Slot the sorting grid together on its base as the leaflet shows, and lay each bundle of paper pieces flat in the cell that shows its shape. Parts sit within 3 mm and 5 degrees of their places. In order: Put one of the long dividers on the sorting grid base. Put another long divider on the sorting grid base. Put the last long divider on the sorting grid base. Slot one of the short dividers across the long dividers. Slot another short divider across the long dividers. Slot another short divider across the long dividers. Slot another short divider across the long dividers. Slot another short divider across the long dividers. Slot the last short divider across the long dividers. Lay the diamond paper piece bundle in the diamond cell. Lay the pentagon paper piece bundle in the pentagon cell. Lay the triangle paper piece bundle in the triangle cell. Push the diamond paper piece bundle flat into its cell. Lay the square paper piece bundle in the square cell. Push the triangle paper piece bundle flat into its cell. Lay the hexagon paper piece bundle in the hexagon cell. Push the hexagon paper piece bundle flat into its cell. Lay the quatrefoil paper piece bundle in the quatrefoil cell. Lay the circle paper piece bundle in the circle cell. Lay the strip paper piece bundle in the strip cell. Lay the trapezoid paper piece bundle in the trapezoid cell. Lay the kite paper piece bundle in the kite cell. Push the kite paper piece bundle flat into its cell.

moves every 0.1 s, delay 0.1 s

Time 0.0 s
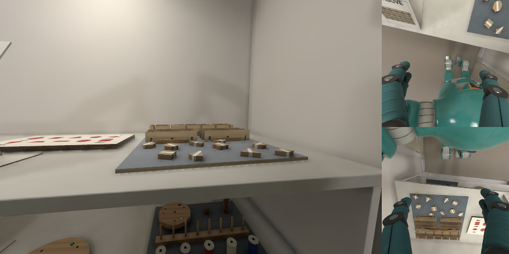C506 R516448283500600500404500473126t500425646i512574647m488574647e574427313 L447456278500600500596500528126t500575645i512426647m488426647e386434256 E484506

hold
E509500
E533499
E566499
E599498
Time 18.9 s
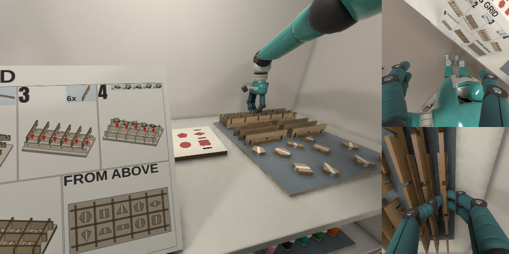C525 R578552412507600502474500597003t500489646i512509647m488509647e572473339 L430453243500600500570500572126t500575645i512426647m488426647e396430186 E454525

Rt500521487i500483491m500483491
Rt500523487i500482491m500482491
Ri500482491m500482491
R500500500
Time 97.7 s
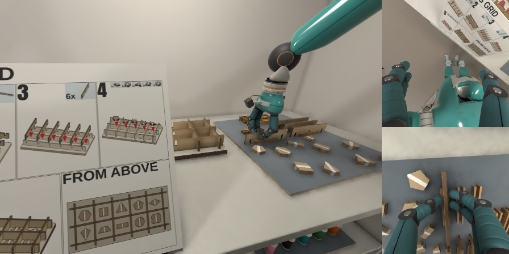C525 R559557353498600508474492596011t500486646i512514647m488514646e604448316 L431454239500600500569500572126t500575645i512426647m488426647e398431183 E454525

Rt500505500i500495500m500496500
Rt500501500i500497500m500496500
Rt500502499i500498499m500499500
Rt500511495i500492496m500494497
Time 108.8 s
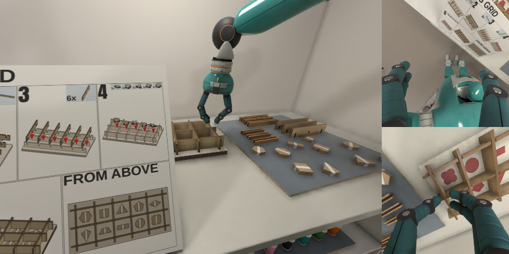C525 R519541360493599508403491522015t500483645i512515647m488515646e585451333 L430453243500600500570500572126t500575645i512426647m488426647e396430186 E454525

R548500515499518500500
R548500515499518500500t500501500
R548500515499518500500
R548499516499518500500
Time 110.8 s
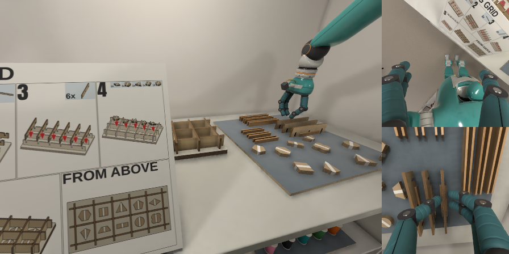C525 R602549384498600508474492596013t500484645i512514646m488514646e603450317 L431454239500600500569500572126t500575645i512426647m488426647e398431183 E454525

hold
hold
R500504500500501500500
R500508499
R500510499
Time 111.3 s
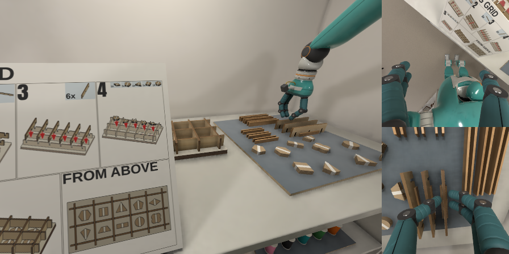C525 R602552384498600508474492596013t500484645i512514646m488514646e603451318 L431454239500600500569500572126t500575645i512426647m488426647e398431183 E454525

R500508499
R501506500
R500505500
R500504499
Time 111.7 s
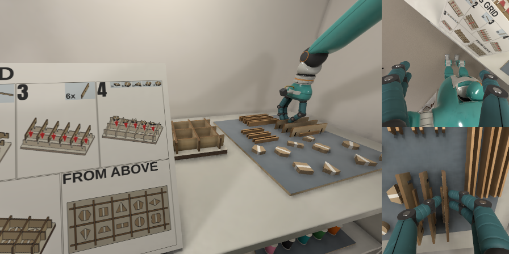C525 R602555384498600508474492596013t500484645i512514646m488514646e602451319 L431454239500600500569500572126t500575645i512426647m488426647e398431183 E454525

R500503499
R500502500
R500502500
hold
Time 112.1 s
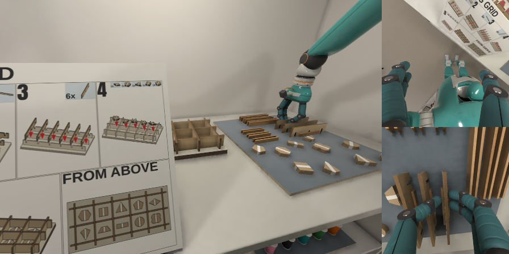C525 R602556384498600508474492596013t500484645i512514646m488514646e602452320 L431454239500600500569500572126t500575645i512426647m488426647e398431183 E454525

hold
Rt500503500i500497500m500496500
Rt500504500i500496500
Rt500504500m500495500
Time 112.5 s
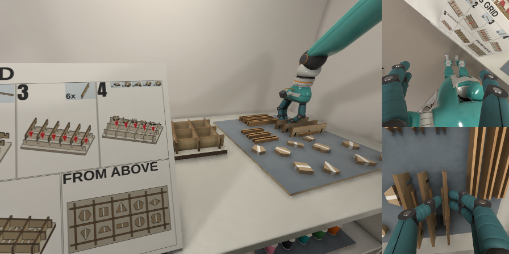C525 R602556384498600508474492596009t500486645i512513646m488512646e601452320 L431454239500600500569500572126t500575645i512426647m488426647e398431183 E454525

Rt500504500i500496500m500495500
Rt500504500i500496500m500495500
Rt500499500i500499500m500501500
Rt500508496i500495497m500493496
Rt500517491i500488494m500486493
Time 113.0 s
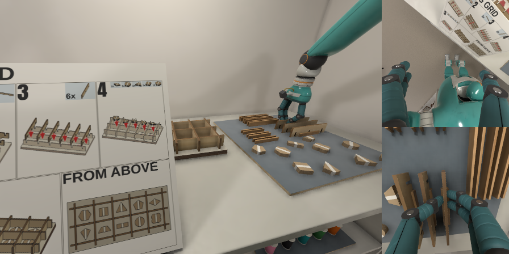C525 R602556384498600508474492596004t500489646i512510647m488510647e602452320 L431454239500600500569500572126t500575645i512426647m488426647e398431183 E454525

Rt500523487i500483492m500481491
hold
hold
R500494501
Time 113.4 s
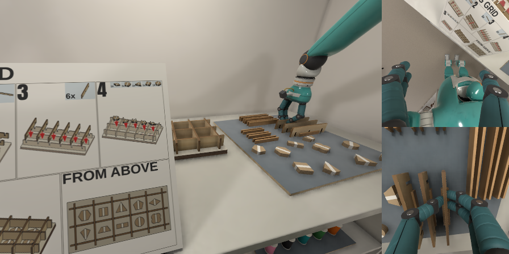C525 R602556384498600508474492596000t500491644i512508646m488508646e601452320 L431454239500600500569500572126t500575645i512426647m488426647e398431183 E454525

R500489501
R500484501
R500481501
R500474500
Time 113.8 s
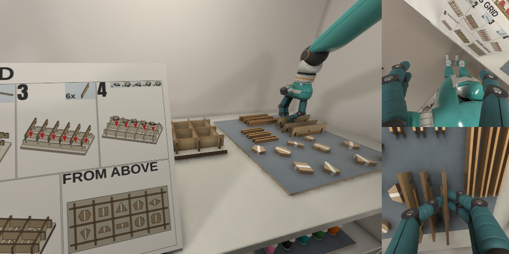C525 R602552384498600508474492596000t500491644i512508646m488508646e603450318 L431454239500600500569500572126t500575645i512426647m488426647e398431183 E454525

R497469499500499500500
R484473495500495500500
R471482490500490500500
R459492486500486500500e506497492
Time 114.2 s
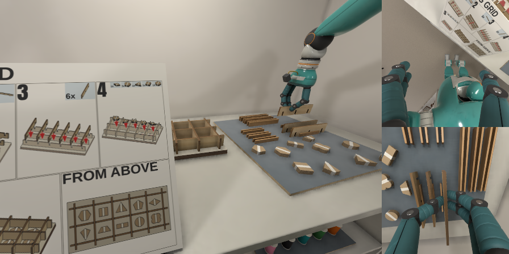C525 R598540382498600508469492595000t500491644i512508646m488508646e607445312 L431454239500600500569500572126t500575645i512426647m488426647e398431183 E454525

R452498484499484500500e503500497
R449500484500484500500
R449500484500484500500
R450502483499483500500
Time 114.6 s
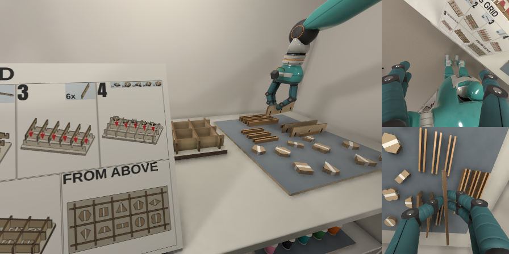C525 R577538376496600507448492585000t500491644i512508646m488508646e607445312 L431454239500600500569500572126t500575645i512426647m488426647e398431182 E454525

R449501483500483501500
R449500483500483501500
R449499483500483501500
R449500483500484501500
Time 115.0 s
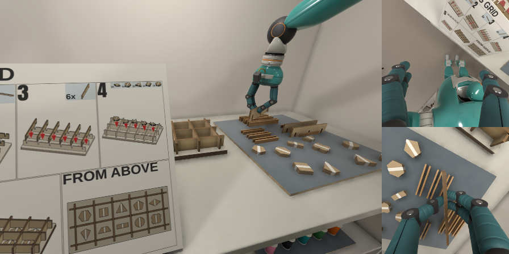C525 R555539368494600506428492569000t500491644i512508646m488508646e603447316 L431454239500600500569500572126t500575645i512426647m488426647e398432182 E454525

R449501483500484500500
R450501484499483500500
R450500485500483501500
R450499486500483501500
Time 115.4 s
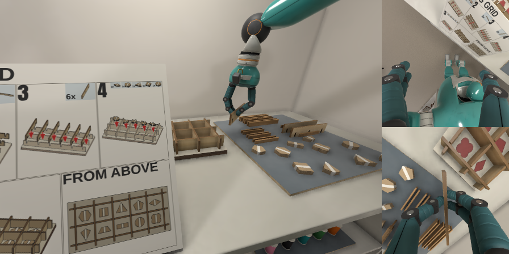C525 R536539362493600504415492552000t500491644i512508646m488508646e597449322 L431454239500600500569500572126t500575645i512426647m488426647e398432183 E454525

R450499486500483500500e470507520
R451499485500484500500e466505519
R450500484500484501500
R449502484500483500500
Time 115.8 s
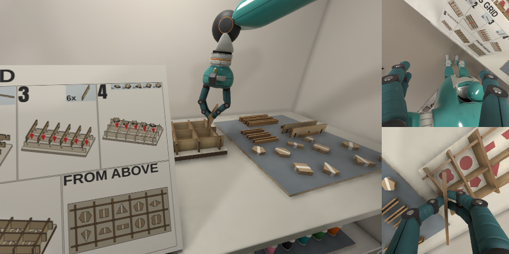C525 R513537359491600503405491529000t500491644i512508646m488508646e583450333 L430452243500600500570500572126t500575645i512426647m488426647e396429186 E454525

R447499486500483501500
R448501486500483500500
R450502486500484500500
R453501486500485501500
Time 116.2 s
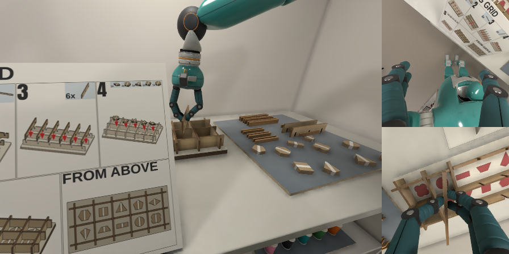C525 R491539348491600500400491503000t500491644i512508646m488508646e566456337 L431454239500600500569500572126t500575645i512426647m488426647e398431183 E454525

R458500486500486501500e462504503
R467501489501489501500
R476504492501492500500
R488508495500496500500
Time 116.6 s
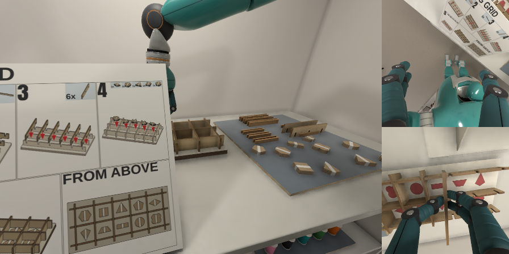C525 R473539343491600498402490483000t500491644i512508646m488508646e550459339 L431454239500600500569500572126t500575645i512426647m488426647e398431182 E454525

R496509499t500520489i500483491
R500506501
hold
hold
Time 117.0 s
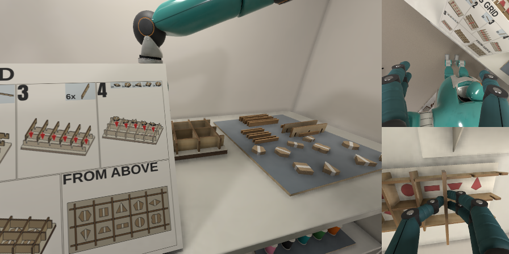C525 R470543341491600498403490480000t500491644i512508645m488508646e547461339 L431454239500600500569500572126t500575645i512426647m488426647e398432182 E454525

R499502498502500499500
R498503497504499498500
R498504498
R499504500
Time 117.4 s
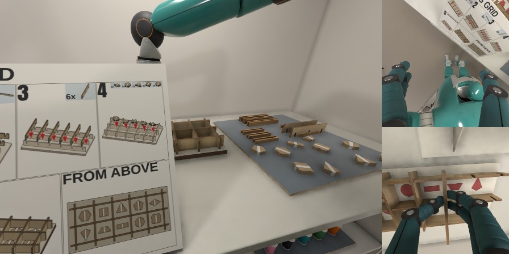C525 R470543341492600501403492479000t500491644i512508645m488508646e545461339 L431454239500600500569500572126t500575645i512426647m488426647e398432182 E454525

R500504500
R500504500
R499504500
R499505500
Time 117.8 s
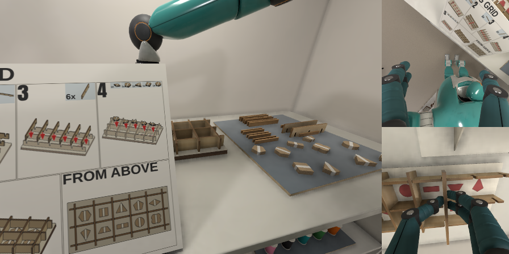C525 R469545341492600501403493478000t500491644i512508645m488508646e544462339 L431454239500600500569500572126t500575645i512426647m488426647e398432182 E454525

R499506500
R500506500
R500504500
R500503500
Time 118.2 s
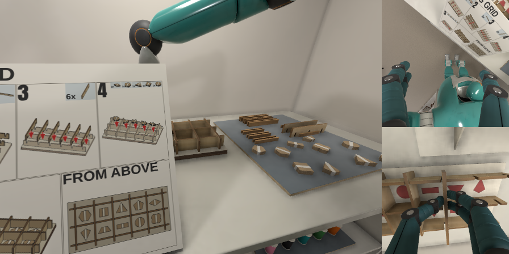C525 R469548341492600501403493478000t500491644i512508645m488508646e544464339 L431454239500600500569500572126t500575645i512426647m488426647e398432182 E454525

R500503500
R500503499
R500503499
R500503499
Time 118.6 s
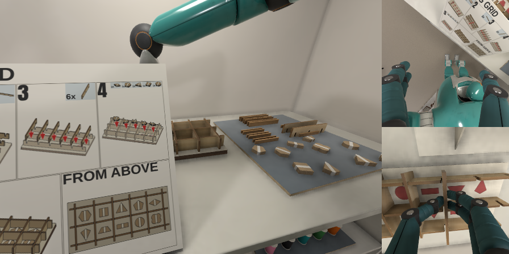C525 R469549341492600502403493478000t500491644i512508645m488508646e544464339 L431454239500600500569500572126t500575645i512426647m488426647e398432182 E454525

R501503500
R501503500
R501504499
R500504499
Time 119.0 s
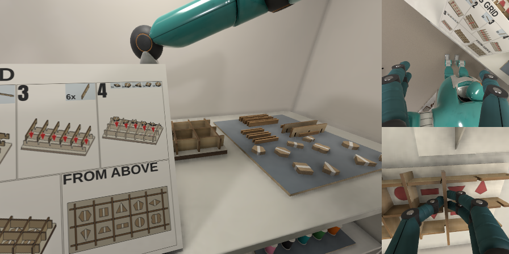C525 R469550341492600502403493478000t500491644i512508645m488508646e544465339 L431454239500600500569500572126t500575645i512426647m488426647e398432183 E454525

R500505500
R501505500
hold
hold
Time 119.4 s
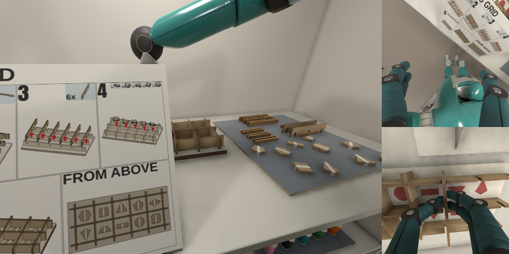C525 R469550341492600502403493478000t500491644i512508645m488508646e543465339 L431454239500600500569500572126t500575645i512426647m488426647e398432183 E454525

R500502501
R500501500
R500500500
R501498500
R501498501499501499500
R500498501
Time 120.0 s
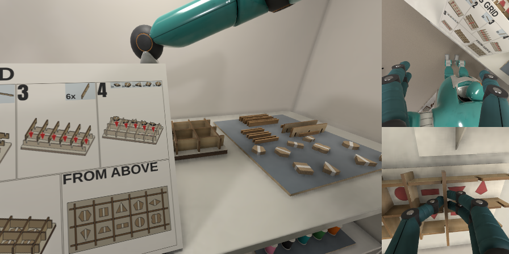C525 R469549341492600502403493478000t500491644i512508645m488508646e544465339 L431454239500600500569500572126t500575645i512426647m488426647e398432183 E454525

R500498500498501499500
R501499500
R501500501499501500500
hold
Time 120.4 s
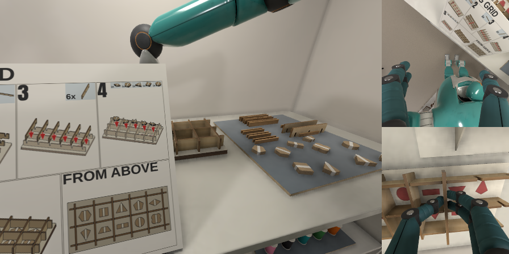C525 R470549341494600499402494480000t500491644i512508645m488508646e543465339 L431454239500600500569500572126t500575645i512426647m488426647e398432183 E454525

R500500500
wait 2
R500500500502500500500
R500501500503500500500
Ri500484492m500481490
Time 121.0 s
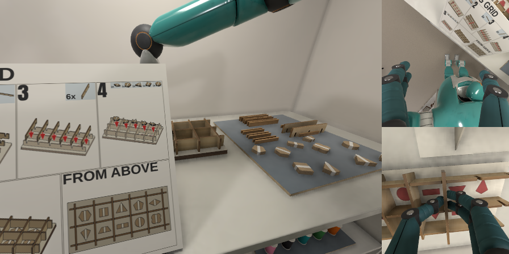C525 R470549341493600500402494480000t500491644i512508645m488508646e544465339 L431454239500600500569500572126t500575645i512426647m488426647e398432182 E454525

R500502500
R500502500
R500503500
R500503500
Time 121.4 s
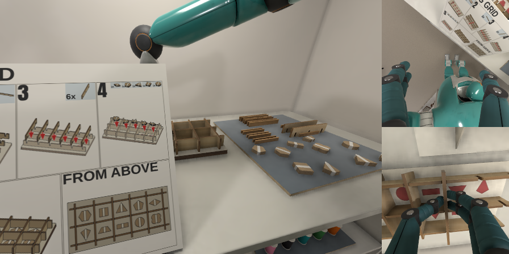C525 R470550341493600502402494480000t500491644i512508645m488508646e543465339 L431454239500600500569500572126t500575645i512426647m488426647e398432183 E454525

R500503500
R500502500
R500502500
hold
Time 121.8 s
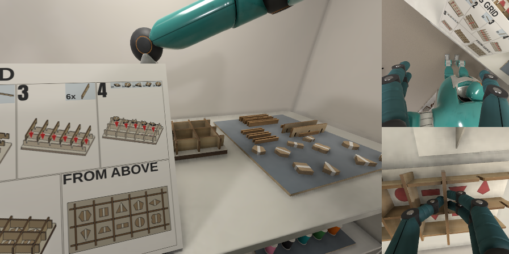C525 R470551341493600502402494480000t500491644i512508645m488508646e543465339 L431454239500600500569500572126t500575645i512426647m488426647e398432182 E454525

hold
hold
R500502500
R500503500
R500504500
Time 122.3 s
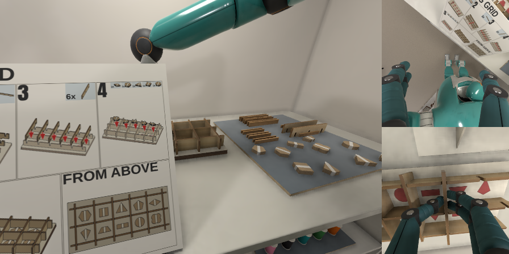C525 R470551341493600502402494480000t500491644i512508645m488508646e543466339 L431454239500600500569500572126t500575645i512426647m488426647e398432182 E454525

R500505500
R500505500e497500500
R499505500499500500500e497499500
R499504500
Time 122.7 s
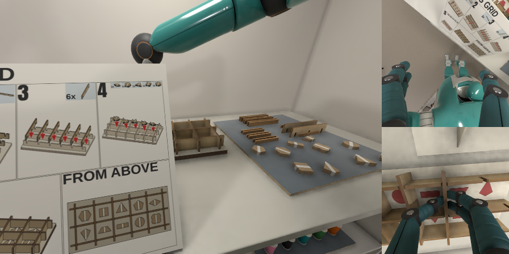C525 R470553341493600502402494480000t500491644i512508645m488508646e542466339 L431454239500600500569500572126t500575645i512426647m488426647e398432183 E454525

R500504500
R500503500
R500504500
hold
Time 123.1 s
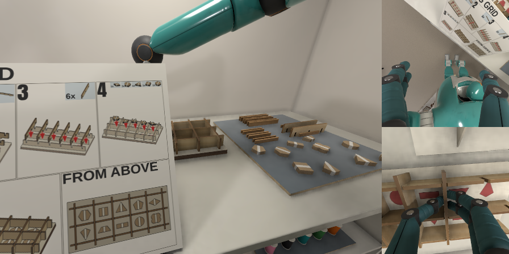C525 R469554341493600501402494480000t500491644i512508645m488508646e542466339 L431454239500600500569500572126t500575645i512426647m488426647e398431183 E454525

hold
R500503500
Rt500515493i500488495m500486493
Rt500505498i500496499m500495498
Rt500499500i500501500m500501500
Rt500498500i500502500m500502500
Rt500497500i500503500m500503500
Rt500497500i500503500m500503500
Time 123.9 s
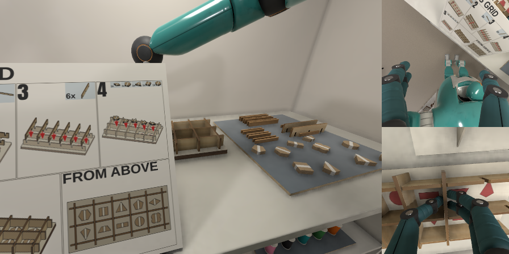C525 R469555341493600501402494480004t500489645i512510646m488510646e542467339 L431454239500600500569500572126t500575645i512426647m488426647e398432183 E454525

hold
Ri500502500m500503500
Rt500498500i500503500m500503500
Ri500503501
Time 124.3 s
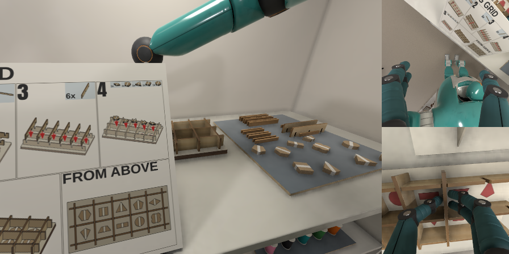C525 R469555341493600501402494480010t500486645i512513646m488513646e542467339 L431454239500600500569500572126t500575645i512426647m488426647e398431183 E454525

Rt500498501
hold
Rm500501500
R500499500
R500493500
R500486500
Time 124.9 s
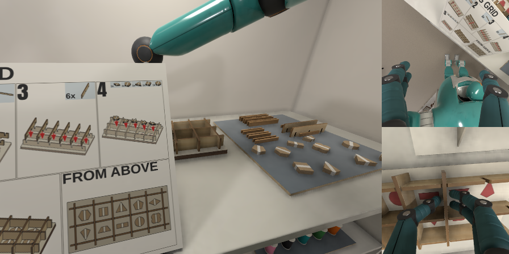C525 R469554341493600501402494480015t500483646i512515647m488515646e542467339 L431454239500600500569500572126t500575645i512426647m488426647e398431183 E454525

R501481499
R503479500500501500500
R514480504500504500500
R527484507500508500500
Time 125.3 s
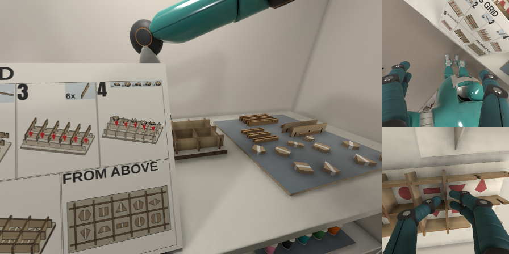C525 R470546341493600501402493482015t500483646i512515647m488515646e544463339 L431454239500600500569500572126t500575645i512426647m488426647e398431183 E454525

R540490509500512500500
R547496511499515500500
R550500513499517500500e543490494
R551501513500517500500e543489491
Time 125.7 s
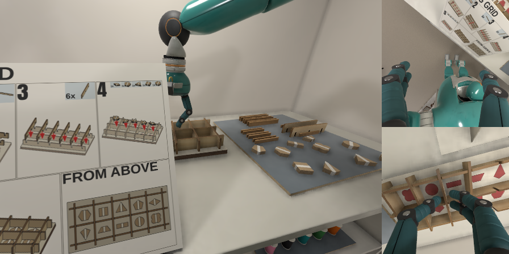C525 R488542346493600502400493501015t500483646i512515647m488515646e560459338 L431454239500600500569500572126t500575645i512426647m488426647e398431183 E454525

R551501512500516500500e542491488 Le501498498
R551500512499516500500
R552499513499516500500
R552501513499516499500t500501500
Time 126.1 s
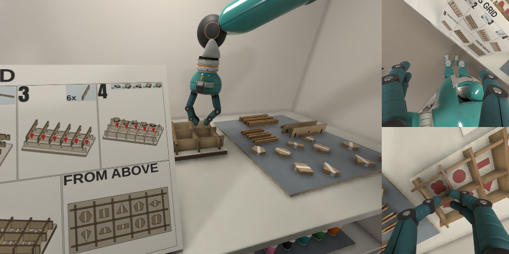C525 R513541355494600504405493529015t500483646i512515647m488515646e582452334 L430452242500600500570500572126t500575645i512426647m488426647e396430186 E454525

R551499514500517500500m500499500
R551499513500517500500
R552498513500516500500
R552498513500516500500
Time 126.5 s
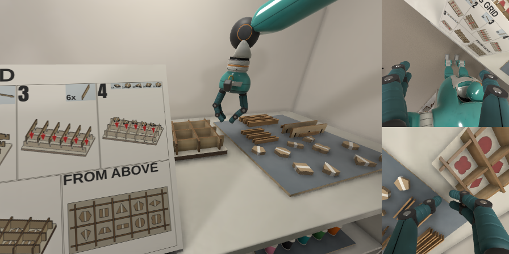C525 R532540360494600505413493549014t500484646i512515647m488515646e593449328 L430452243500600500570500572126t500575645i512426647m488426647e396429186 E454525

R551499514500517500500
R551501514500517500500i500499500
R552501514500516500500
R551501513500516500500e514496484
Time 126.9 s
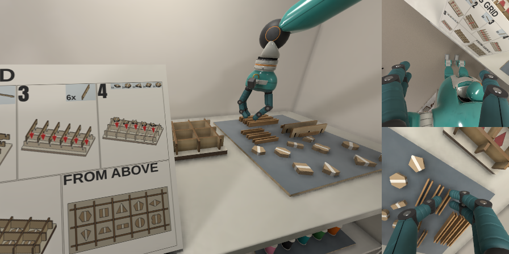C525 R555540366495600506428492569013t500484646i512515647m488515646e603444319 L430452243500600500570500572126t500575645i512426647m488426647e396429186 E454525

R552500513500516500500e513498485
R551499512500516500500
R551498512500516500500
R552500512500517500500
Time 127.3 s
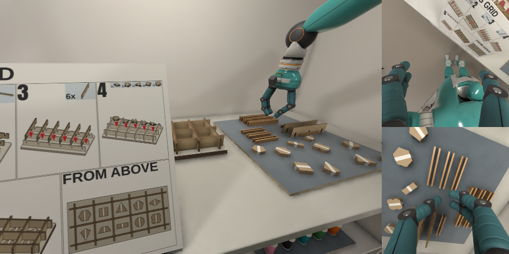C525 R578542369496600507447492584013t500484646i512514647m488515646e610444309 L431454239500600500569500572126t500575645i512426647m488426647e398431182 E454525

R551500512500516500500
R548500512500515500500
R539504510500512500500
R528510507500509500500
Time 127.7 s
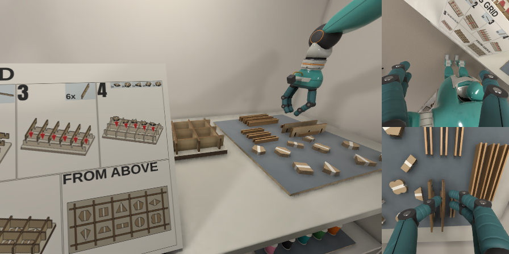C525 R599542374497600507468492594013t500484646i512514647m488515646e611444307 L431454239500600500569500572126t500575645i512426647m488426647e398431182 E454525

R516515504
R506516502
R500515500
R500512499
